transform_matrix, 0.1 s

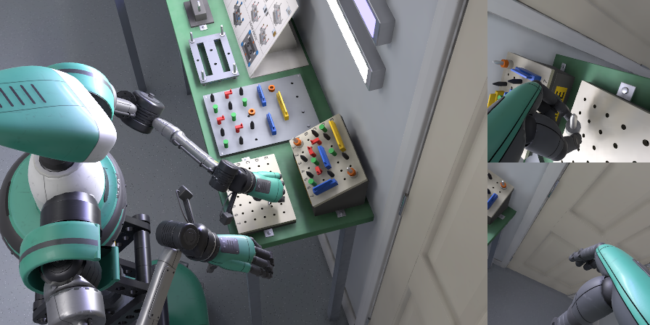R 350 -225 340, 0 0 -100, 100 0 0, 96, tips 15 -12 123, 21 106 124, 4 106 125, -13 107 122, -28 104 102. L 467 94 41, 13 38 -92, -95 33 0, 10, tips 15 -29 124, 15 -62 125, 6 -45 63, -10 -42 56, -22 -42 51. Base. Camera 336 -831 1652, 4 55 -84, 99 -14 -4
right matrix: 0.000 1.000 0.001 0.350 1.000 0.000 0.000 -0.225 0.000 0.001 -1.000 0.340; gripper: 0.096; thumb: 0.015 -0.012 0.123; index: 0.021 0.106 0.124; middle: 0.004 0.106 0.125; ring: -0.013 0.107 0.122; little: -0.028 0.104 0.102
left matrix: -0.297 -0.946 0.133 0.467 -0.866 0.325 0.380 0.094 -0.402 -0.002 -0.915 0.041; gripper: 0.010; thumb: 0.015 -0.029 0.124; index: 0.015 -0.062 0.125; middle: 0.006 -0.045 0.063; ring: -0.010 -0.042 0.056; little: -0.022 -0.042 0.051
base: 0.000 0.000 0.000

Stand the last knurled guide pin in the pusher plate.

left matrix: -0.251 -0.966 0.056 0.473 -0.949 0.257 0.183 0.089 -0.191 -0.007 -0.982 0.041; gripper: 0.000; thumb: 0.016 -0.043 0.120; index: 0.018 -0.049 0.121; ring: -0.011 -0.042 0.056; little: -0.022 -0.042 0.050
